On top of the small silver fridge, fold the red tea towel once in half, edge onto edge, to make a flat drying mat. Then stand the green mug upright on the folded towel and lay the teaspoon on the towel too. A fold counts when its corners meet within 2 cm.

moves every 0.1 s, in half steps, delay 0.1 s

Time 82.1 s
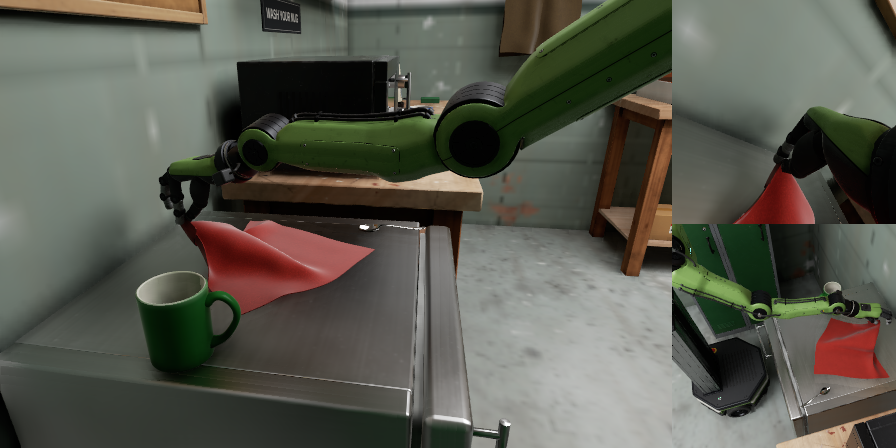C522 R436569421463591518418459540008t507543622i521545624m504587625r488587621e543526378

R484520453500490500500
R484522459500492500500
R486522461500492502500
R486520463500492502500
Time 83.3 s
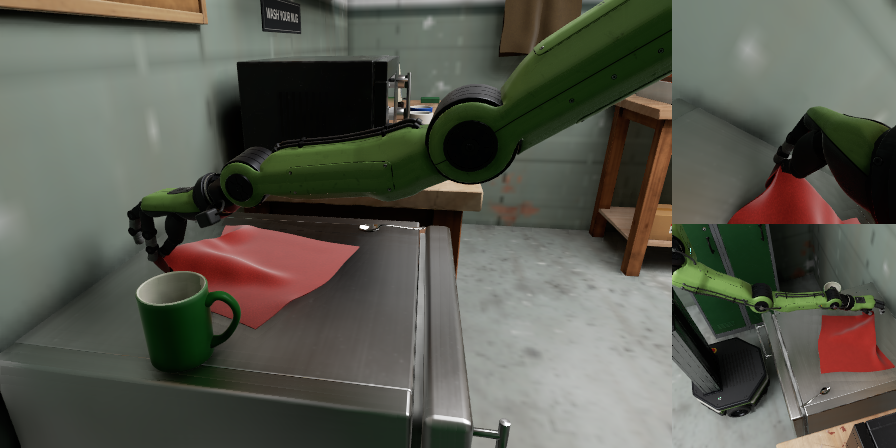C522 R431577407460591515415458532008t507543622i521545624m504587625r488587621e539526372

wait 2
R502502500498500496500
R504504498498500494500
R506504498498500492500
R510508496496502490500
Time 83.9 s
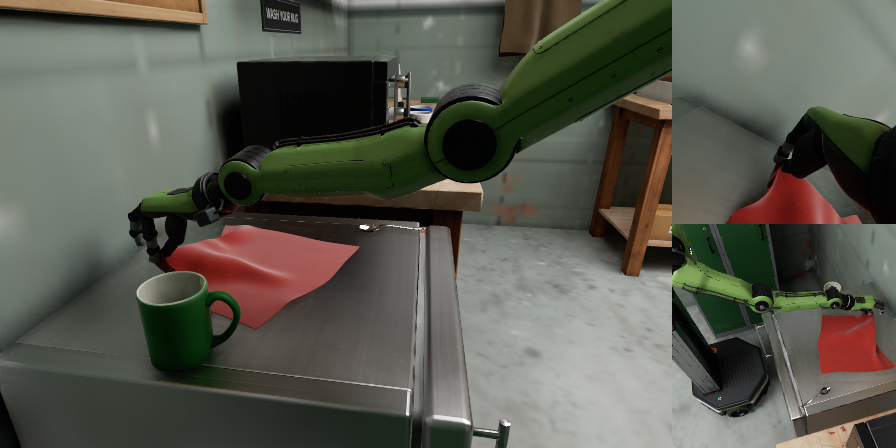C522 R432577406463592514414461533008t507543622i521545624m504587625r488587621e539525372

R512508493495502488500
R514510491495502488500
R514510491495502488500
R514512493495502488500
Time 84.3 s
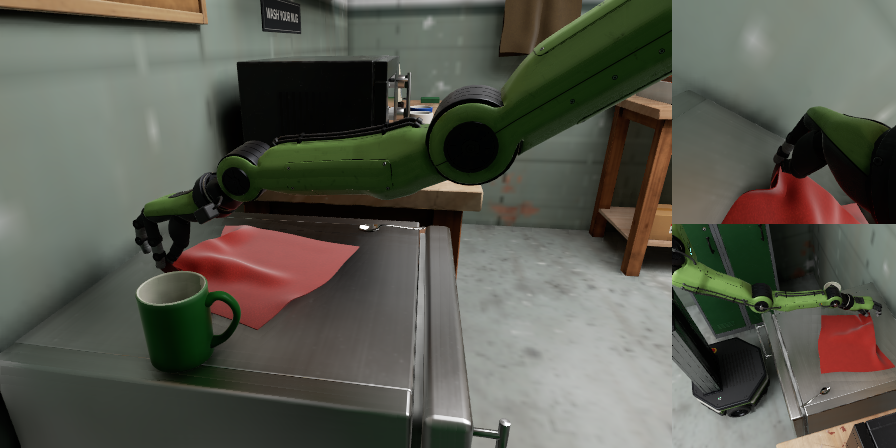C522 R435579405471595511412469535008t507543622i521545624m504587625r488587621e539526372

R512512493496502490500
R512512493496502490500
R512510495498500490500
R510508496498500492500
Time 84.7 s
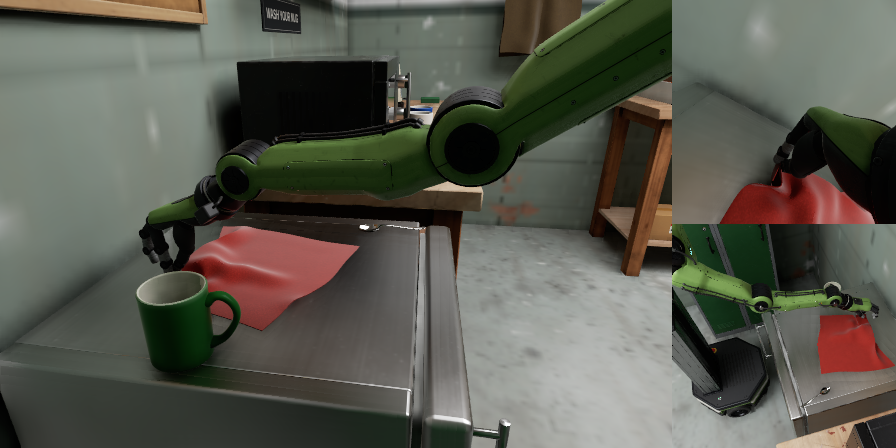C522 R438582404478597508410477537008t507543622i521545624m504587625r488587621e539526371

hold
hold
hold
hold
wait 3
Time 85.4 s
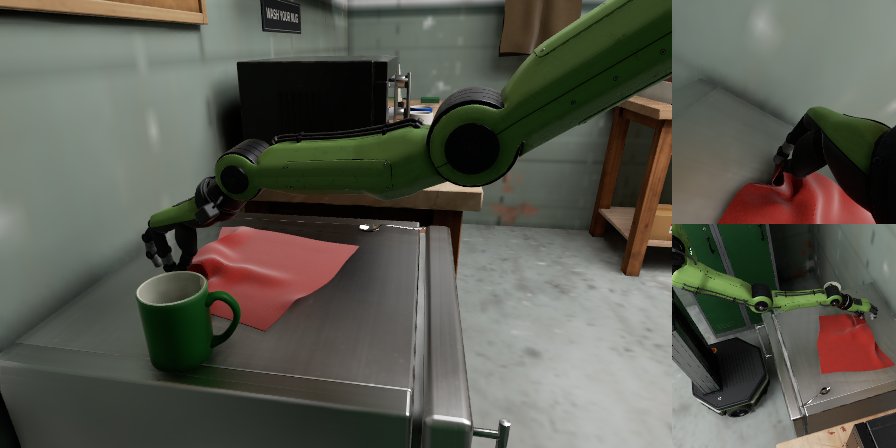C522 R439583403481598507409480537007t507544622i521544624m504587625r488587621e539526371

hold
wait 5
R500498500t509485502i500510502m500480500r499486501
R500496500t511470502i500539500m500488500r500488500
R500496500t514457500i498551496m500500499r500499500
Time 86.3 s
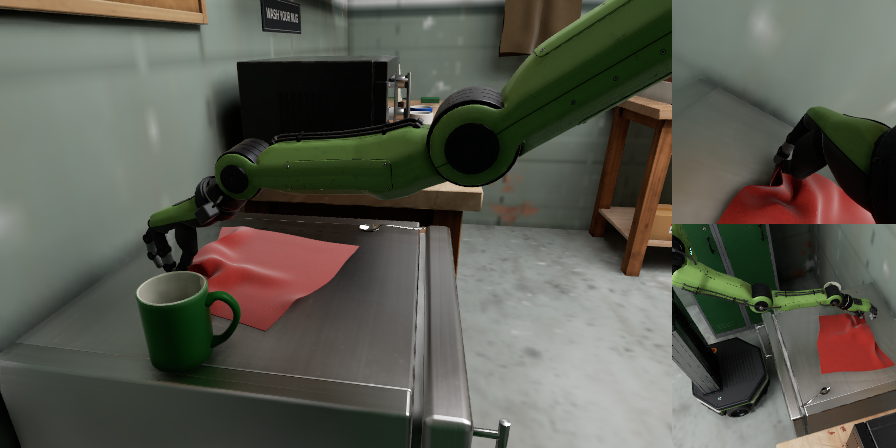C522 R438582403481598507409480537009t508539622i521547624m504577626r487580622e539526371

R500494500t507464498i497542495m500515499r500513500
R502494500t499485499i499516499r500513500
R502494500500502498500t498499501i501500503
R504488502t498504502i502495503
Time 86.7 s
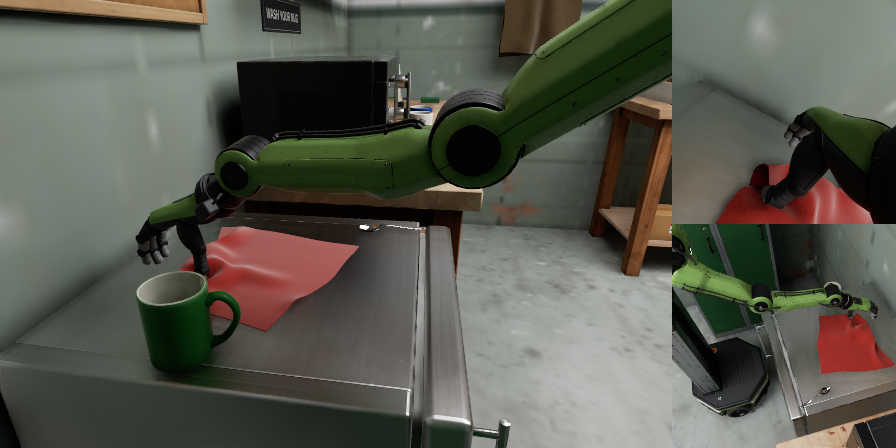C522 R439582403481598507409480537076t518500623i520594623m504588625r487589622e540527371

R504476502498502498500t498503500
R510470504498504496500t498502500
R512464507498504496500i500499500
R518466509498506496500
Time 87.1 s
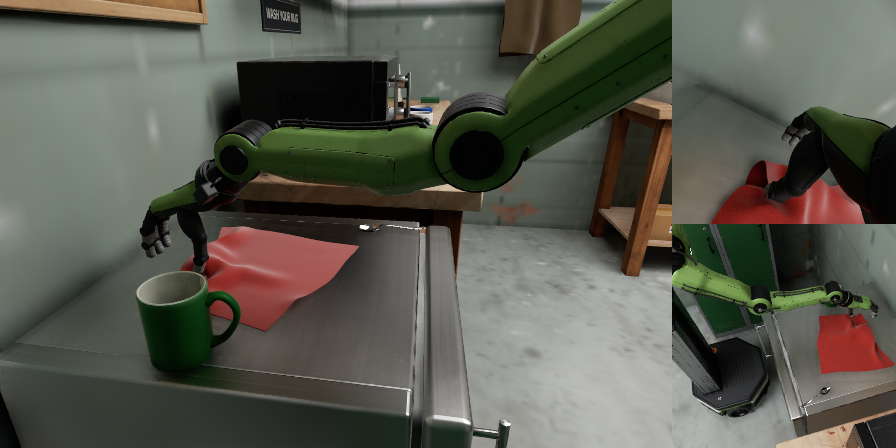C522 R441575404484598507410482540070t515504624i521590625m504589625r487590622e541528372

R525468513498506494500
R531474515498508494500
R533480515498508494500
R535484515496510494500
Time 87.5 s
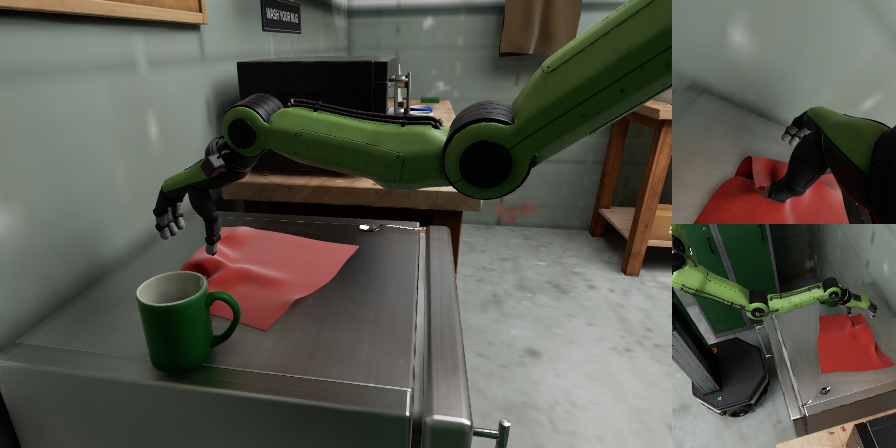C522 R447570407488599506412486545070t515505624i521589625m504589625r487590622e545531374

R537484518496512494500
R539488518496512492500
R541490518496512492500
R541494518496512494500
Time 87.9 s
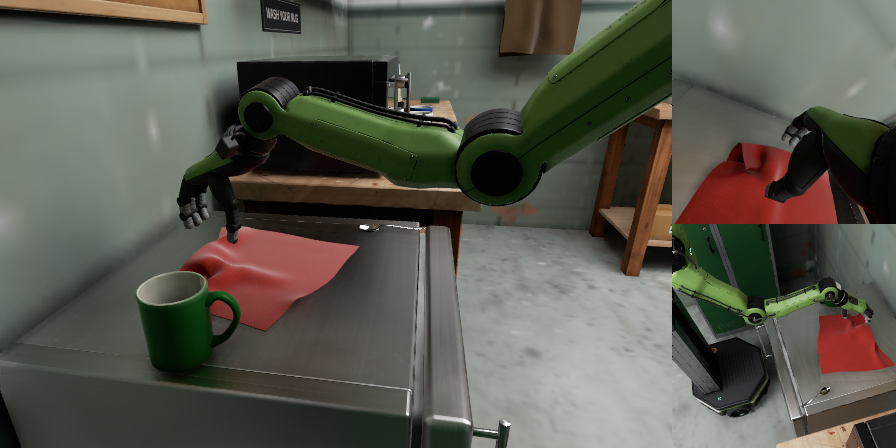C522 R454567410492600504415491552070t515505624i521589625m504589625r487590622e548533376

R539496518498512494500
R535498517496512494500
R529498515498512496500
R518500507
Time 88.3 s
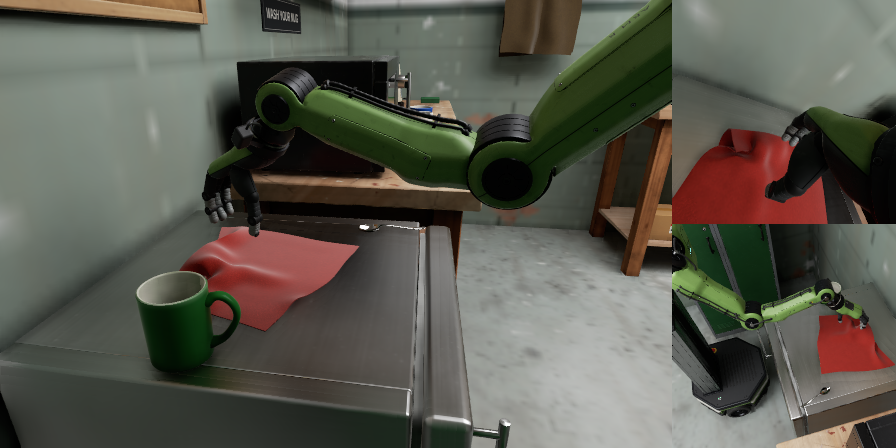C522 R463566414496600502421496561070t515505624i521589625m504589625r487590622e553536380

R508500502500502498500
hold
R498500500500500500500
hold
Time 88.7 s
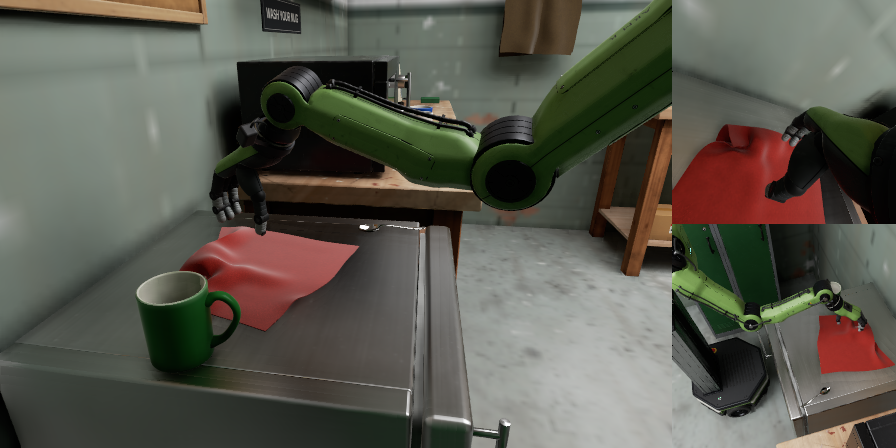C522 R464567414497600502421497561070t515505624i521589625m504589625r487590622e554536380

hold
R500500500e502494500
Re502488498
Re504480498
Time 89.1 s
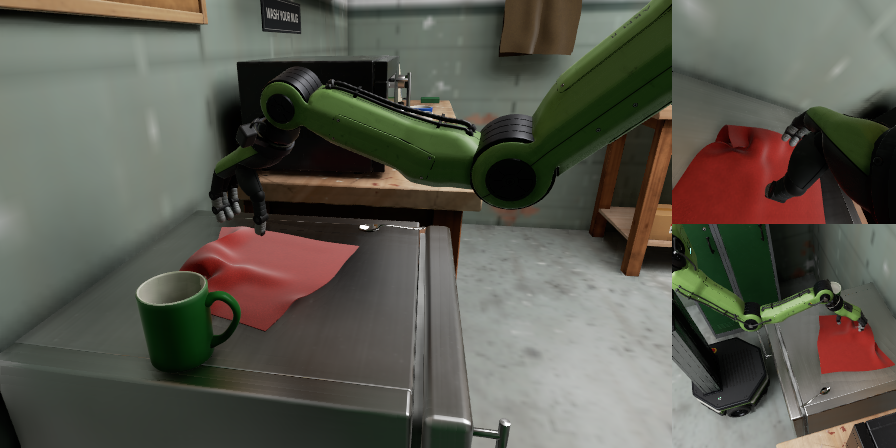C522 R464566414497600502421496561070t515505624i521589625m504589625r487590622e554536380

Re504478498
R500500500e504488498
R500498500e506470496
R500498500500500500500e504478498
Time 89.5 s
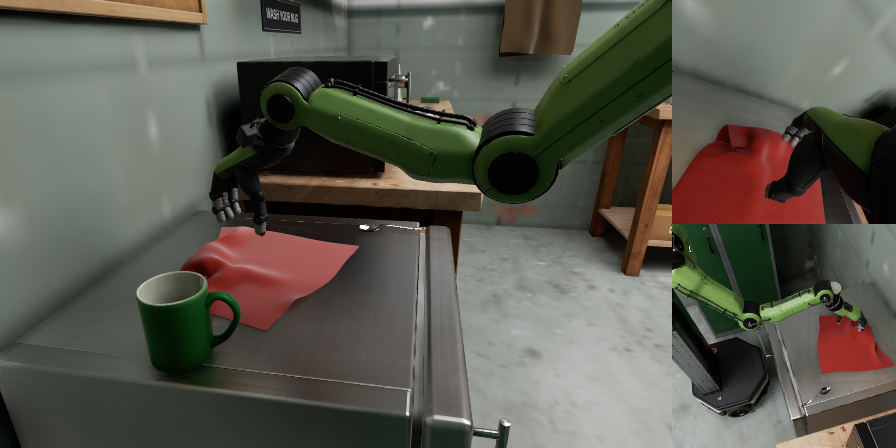C522 R464566415497600501421496561070t515505624i521589625m504589625r487590622e554533380

Re504486498
hold
hold
hold
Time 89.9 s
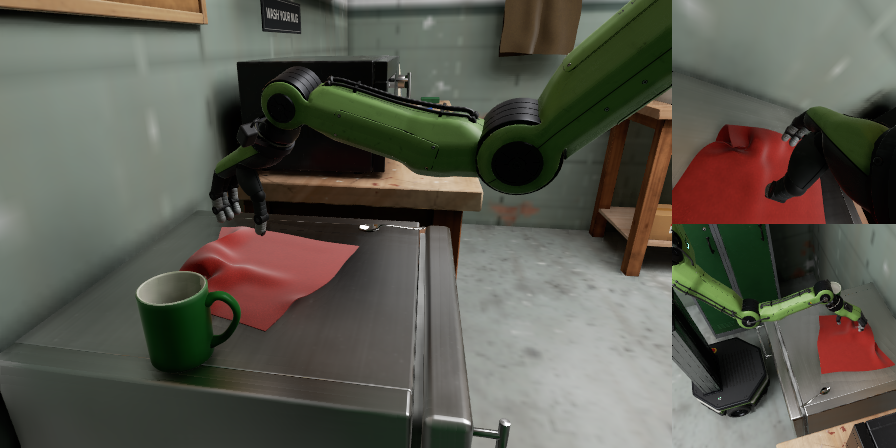C522 R464567414497600501421497561070t515505624i521589625m504589625r487590622e555531379

R504506508498506500500
R509514516496512502500
R513522521494514502500
R513526523494516502500
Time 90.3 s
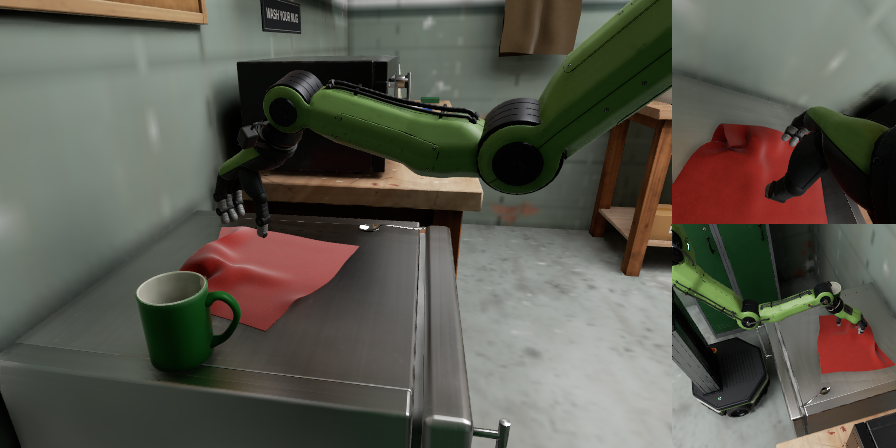C522 R465569416496600499424497565070t515505624i521589625m504589625r487590622e555531380

R513530523494516502500
R511534522496514502500
R509536518496510502500
R507538514498506502500
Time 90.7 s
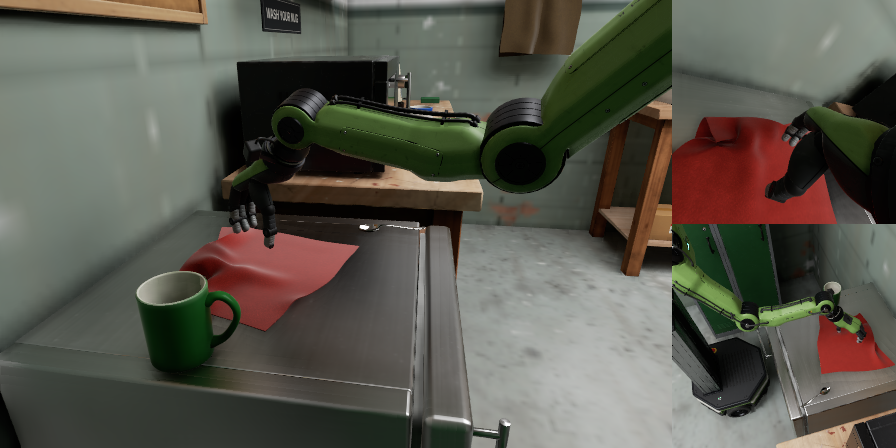C522 R467575421494600496432499573070t515505624i521589625m504589625r487590622e557531382

R506538510498504502500
R504536508
R504532506500502502500
R502526502500500502500
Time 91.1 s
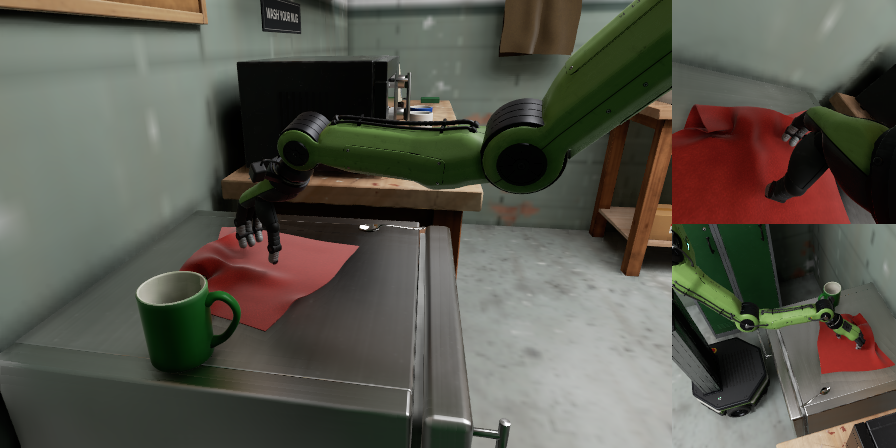C522 R468583423493600494434500575070t515505624i521589625m504589625r487590622e557531382

R502516500
hold
hold
hold
R500502500
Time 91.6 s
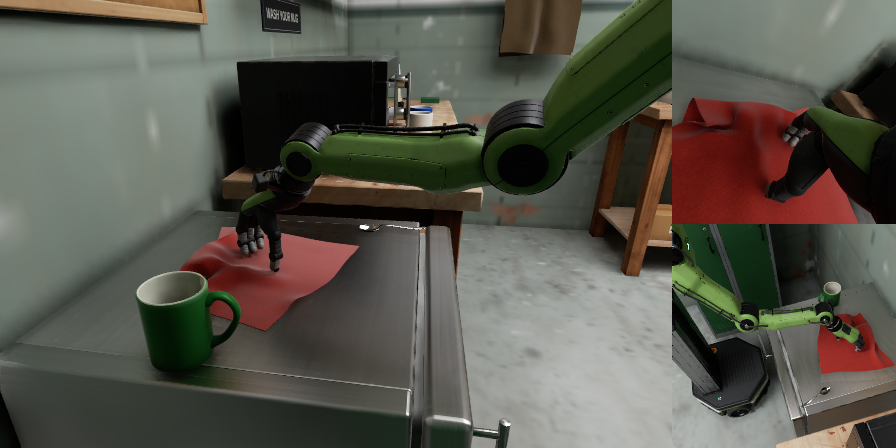C522 R468586423492600494434499575070t515505624i521589625m504589625r487590622e558532382

R500504500
R500504500
R500504500
R500504498
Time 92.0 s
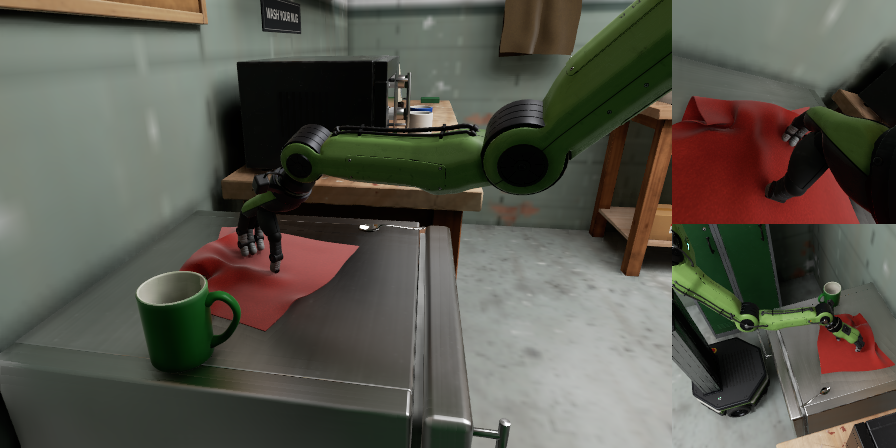C522 R468587423492600494433499575070t515505624i521589625m504589625r487590622e558532382

R500504498
R500506498500500500500
R500508500m500501501
hold
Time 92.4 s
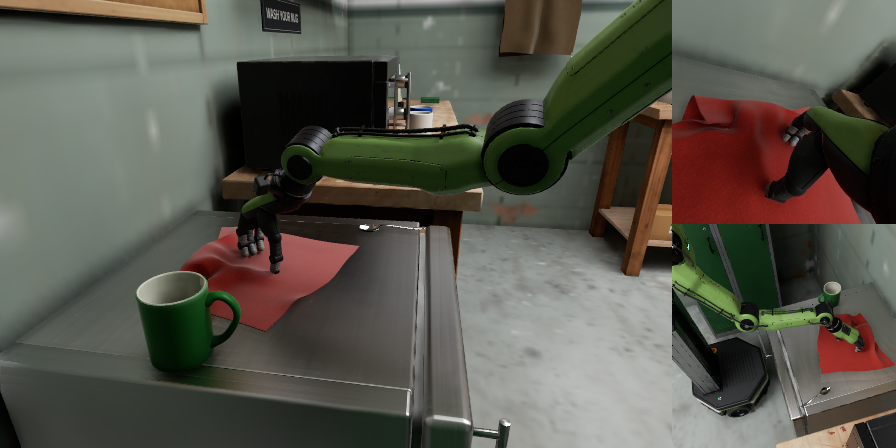C522 R468587423492600494433499575070t515505624i521589625m504589625r487590622e557532382

hold
Rm499501501
R508508496
R516508493502498498500m499502501
R522508491
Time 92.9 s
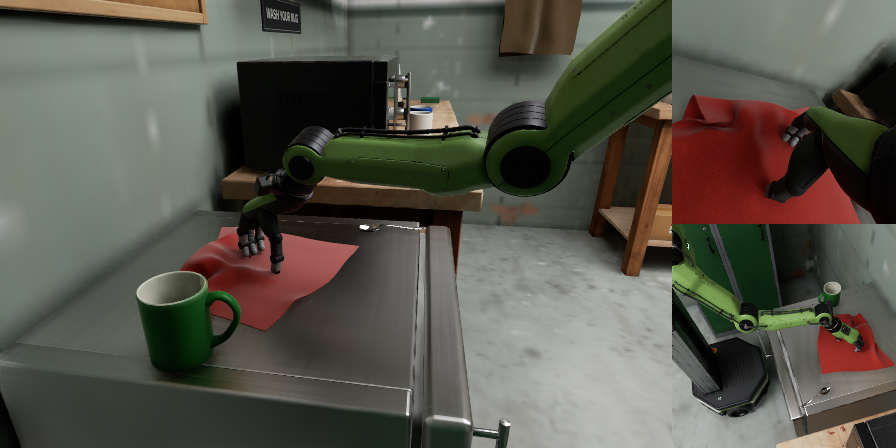C522 R469587423491600495433498574070t515505624i521589625m504590625r487590622e558532382

R526508489
R528508489500500496500
R530508489502498496500m500498500
R532508489502498496500t499499500
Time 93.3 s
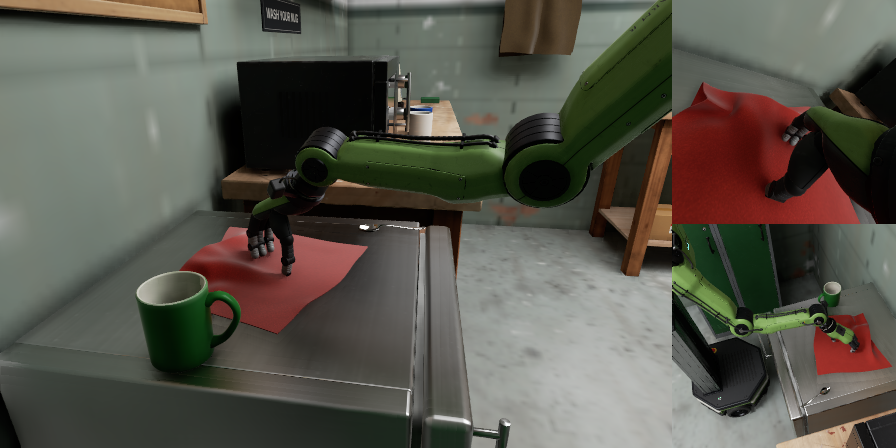C522 R474587421493600496432498574070t515505624i521589625m504592626r487590622e564536381

R536508488502498496500m500497500
R538508488502498496500t499498500
R538508488502498496500
R538508488502498496500
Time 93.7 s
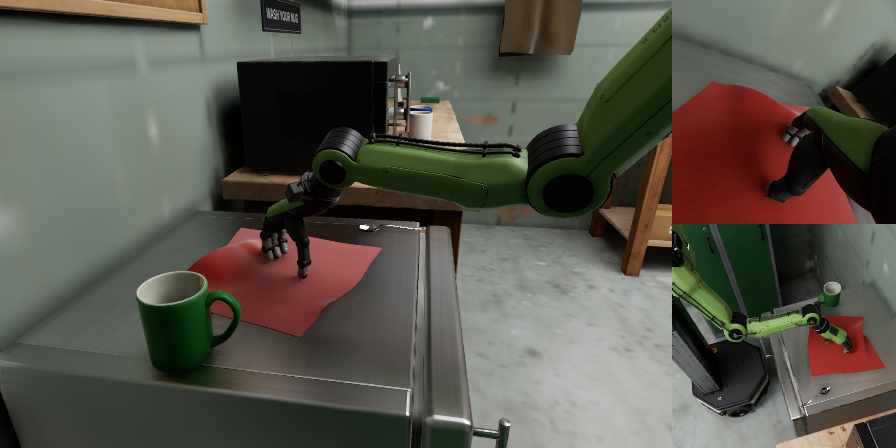C522 R482587419495600498431498572069t515505624i521589625m504589626r487590622e573540381

R540508488502498496500
R542508488502498496500t499498500m500499499
R542508488502498496500
R542506488502496496500
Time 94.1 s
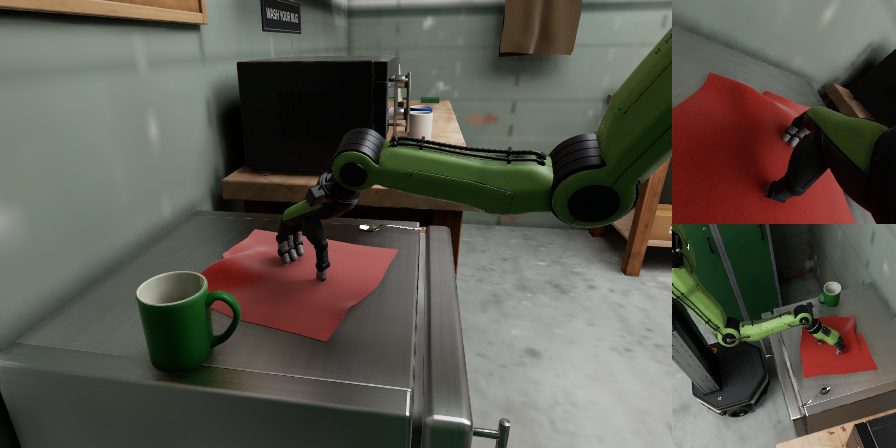C522 R489587416497600500430498571069t515505624i521589625m504588625r487590622e580543381

R542506490504496496500t498498500m500501500
R540506490
R540506490502496498500
R540506490504496498500
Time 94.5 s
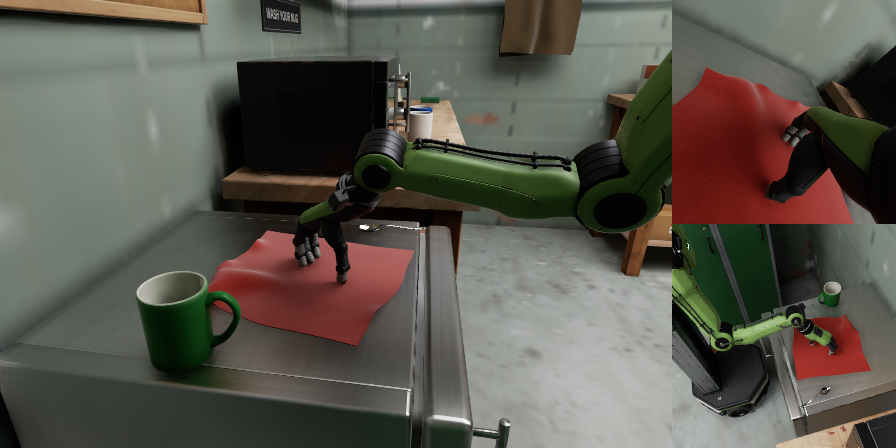C522 R496587413499600501429498570070t514504624i521589625m504589625r487590622e586544381

R538506492504496496500
R536506492
R534504493502496498500t500498500
R532504495504496498500
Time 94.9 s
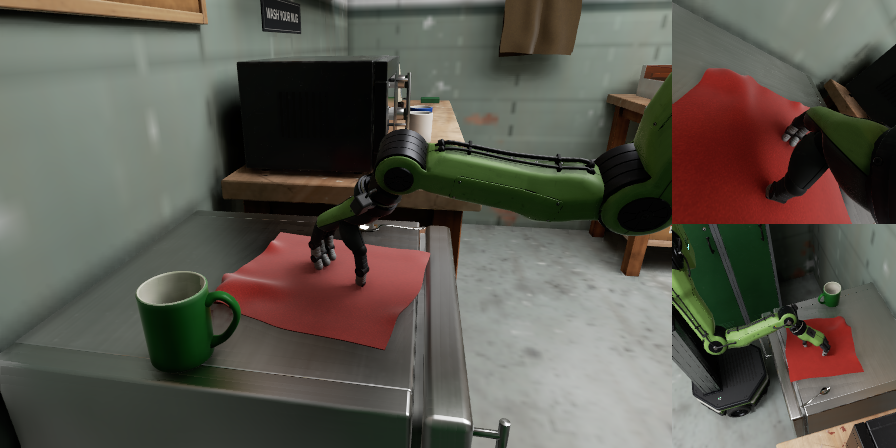C522 R503587411501600503427499568070t514504624i521589625m504589625r487590622e593545381

R528504495
R524504495502498498500
R522504497502496498500
R514504499
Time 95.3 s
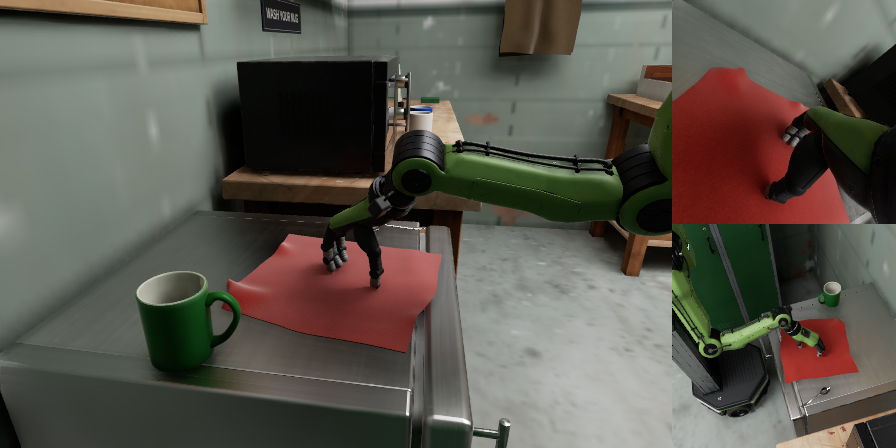C522 R508587410502600505426499567071t514503624i521589625m504589625r487590622e598546382

R508504502t501499500
hold
Rt501500500
Rt501500501
hold
R508504502
R516504499502496500500
